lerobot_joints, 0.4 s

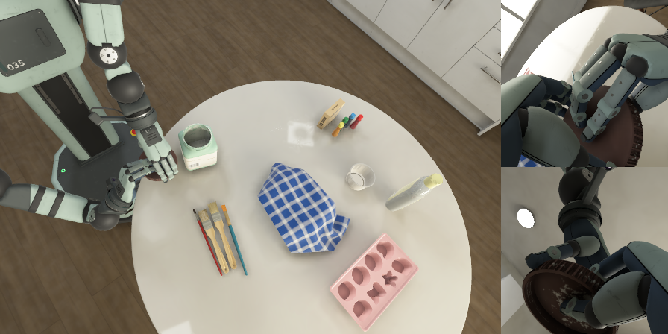R joints 52 9 81 54 -73 -50 -80, 475 97 174, 7 100 5, -8 -5 100, 1, tips 13 28 105, 19 42 105, 3 42 104, -10 40 102. L joints 151 -1 24 125 19 10 10, 477 100 168, 0 1 -100, -100 8 0, 81, tips 13 12 103, 18 -90 104, 3 -88 105, -11 -84 102. Torso joints 662. Camera 816 17 833, -26 36 -90, 63 77 12
{"right_j1.pos": 52.2, "right_j2.pos": 9.4, "right_j3.pos": 81.1, "right_j4.pos": 53.9, "right_j5.pos": -72.7, "right_j6.pos": -50.1, "right_j7.pos": -80.2, "right_grip.pos": 1, "right_thumb_x.pos": 12.6, "right_thumb_y.pos": 27.8, "right_thumb_z.pos": 105.4, "right_index_x.pos": 18.8, "right_index_y.pos": 41.5, "right_index_z.pos": 105.3, "right_middle_x.pos": 3.2, "right_middle_y.pos": 41.7, "right_middle_z.pos": 104.2, "right_ring_x.pos": -10.3, "right_ring_y.pos": 40.1, "right_ring_z.pos": 102.5, "left_j1.pos": 151.0, "left_j2.pos": -0.9, "left_j3.pos": 23.6, "left_j4.pos": 125.2, "left_j5.pos": 19.0, "left_j6.pos": 9.5, "left_j7.pos": 9.9, "left_grip.pos": 100, "left_thumb_x.pos": 12.6, "left_thumb_y.pos": 12.1, "left_thumb_z.pos": 102.6, "left_index_x.pos": 17.9, "left_index_y.pos": -89.7, "left_index_z.pos": 103.9, "left_middle_x.pos": 3.1, "left_middle_y.pos": -87.6, "left_middle_z.pos": 105.4, "left_ring_x.pos": -10.7, "left_ring_y.pos": -84.4, "left_ring_z.pos": 102.0, "t1.pos": 661.6}

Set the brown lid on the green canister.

{"right_j1.pos": 52.2, "right_j2.pos": 9.4, "right_j3.pos": 81.1, "right_j4.pos": 53.9, "right_j5.pos": -72.6, "right_j6.pos": -50.0, "right_j7.pos": -80.3, "right_grip.pos": 17, "right_thumb_x.pos": 12.6, "right_thumb_y.pos": 22.5, "right_thumb_z.pos": 104.5, "right_index_x.pos": 19.6, "right_index_y.pos": 52.6, "right_index_z.pos": 105.6, "right_middle_x.pos": 3.2, "right_middle_y.pos": 50.8, "right_middle_z.pos": 104.7, "right_ring_x.pos": -10.3, "right_ring_y.pos": 49.6, "right_ring_z.pos": 102.5, "left_j1.pos": 151.0, "left_j2.pos": -0.9, "left_j3.pos": 23.6, "left_j4.pos": 125.2, "left_j5.pos": 19.0, "left_j6.pos": 9.5, "left_j7.pos": 10.0, "left_grip.pos": 90, "left_thumb_x.pos": 13.1, "left_thumb_y.pos": -10.7, "left_thumb_z.pos": 106.7, "left_index_x.pos": 17.0, "left_index_y.pos": -78.7, "left_index_z.pos": 106.5, "left_middle_x.pos": 3.5, "left_middle_y.pos": -81.0, "left_middle_z.pos": 105.6, "left_ring_x.pos": -10.5, "left_ring_y.pos": -80.5, "left_ring_z.pos": 102.8, "t1.pos": 661.6}
